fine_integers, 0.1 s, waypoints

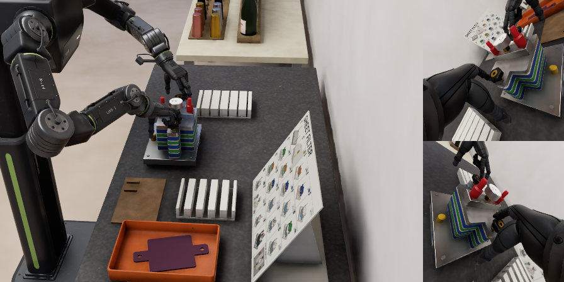R 414 -98 944, 12 11 -99, 73 66 17, 81, tips 13 -10 103, 20 89 104, 7 92 105, -9 34 55, -18 33 50. L 426 115 945, 13 -11 -99, -74 65 -17, 81, tips 12 11 103, 10 -84 105, 4 -92 105, -8 -34 56, -18 -33 50. Base. Camera 695 -1560 1882, -8 83 -56, 100 8 -1
41440,-9821,94444,12461,28008,2360,8060,1261,-1044,10326,1985,8884,10441,657,9178,10504,-850,3416,5524,-1780,3321,4963,42621,11548,94497,-12716,27848,-2424,8060,1225,1101,10290,1046,-8394,10515,390,-9204,10480,-839,-3399,5581,-1760,-3303,4973,0,0,0

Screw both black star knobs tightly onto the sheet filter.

42376,-13233,94500,12534,28133,1963,8060,1260,-1059,10349,1996,8907,10460,515,9250,10472,-859,3471,5384,-1843,3358,4834,39071,8860,94537,-12631,28127,-1933,8060,1220,1099,10290,2174,-9605,10083,531,-8998,10500,-846,-3392,5470,-1735,-3305,4985,51,-13,-18
